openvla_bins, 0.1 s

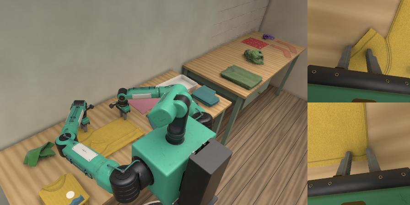R -227 108 1661, -6 78 62, -70 -48 53, 33. L -482 182 1541, -7 78 62, 70 48 -53, 33. Base. Camera 1946, 6 -78 -62

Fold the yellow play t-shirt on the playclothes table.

129 128 128 127 128 128 69 128 128 127 128 128 128 73 128 128 128
